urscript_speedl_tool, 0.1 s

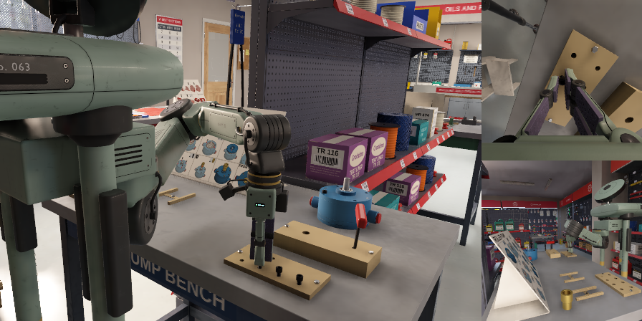R 52 359 683, 0 100 1, 19 -1 98, 10. Base. Camera 399, 1 24 97, 100 -3 0

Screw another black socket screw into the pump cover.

speedl(in_tool([0.001, 0.003, -0.046, 0.00, -0.01, -0.04]), a=5)
rq_move(255)
set_base([0.000, 0.000, 0.00])
